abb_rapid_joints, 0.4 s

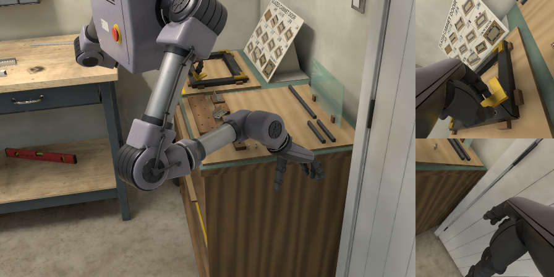R joints -42 14 136 0 -58 8, 257 -318 93, -1 -10 -100, 100 5 -2, 96, tips 15 -12 123, 26 105 124, 5 106 125, -16 106 122, -40 102 103. L joints -22 39 99 -4 -33 29, 418 529 80, 19 35 -92, -98 -1 -21, 12, tips 15 -34 124, 22 -61 126, 5 -61 125, -12 -41 57, -27 -38 53. Torso joints 598. Base. Camera -446 -1110 843, 42 75 -51, 86 -51 -4
T_ROB_R: MoveAbsJ [-42.1,14.3,136.1,0.1,-57.9,8.4], vmax, fine, tool0;
T_ROB_R: g_MoveTo 96.0;
T_ROB_R: Set_thumb [15.0,-12.0,123.1];
T_ROB_R: Set_index [25.9,105.4,124.4];
T_ROB_R: Set_middle [5.0,106.2,125.3];
T_ROB_R: Set_ring [-16.1,106.2,121.7];
T_ROB_R: Set_little [-39.7,102.0,103.2];
T_ROB_L: MoveAbsJ [-21.9,39.4,99.4,-4.3,-33.3,28.7], vmax, fine, tool0;
T_ROB_L: g_MoveTo 12.5;
T_ROB_L: Set_thumb [14.7,-33.6,124.2];
T_ROB_L: Set_index [21.7,-61.0,125.6];
T_ROB_L: Set_middle [5.0,-61.2,125.2];
T_ROB_L: Set_ring [-11.6,-41.0,57.3];
T_ROB_L: Set_little [-27.3,-38.1,53.3];
Set_torso [597.8];
Set_base [0.0,0.0,0.0];

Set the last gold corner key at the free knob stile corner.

T_ROB_R: MoveAbsJ [-42.1,14.2,136.1,0.1,-57.9,8.4], vmax, fine, tool0;
T_ROB_L: MoveAbsJ [-19.6,50.2,100.5,32.4,-32.5,3.1], vmax, fine, tool0;
T_ROB_L: g_MoveTo 0.1;
T_ROB_L: Set_thumb [17.4,-56.1,115.8];
T_ROB_L: Set_index [20.7,-48.6,121.5];
T_ROB_L: Set_middle [5.0,-50.3,120.5];
T_ROB_L: Set_ring [-11.5,-41.4,56.4];
T_ROB_L: Set_little [-27.2,-38.9,51.8];
Set_base [0.0,-0.2,0.0];
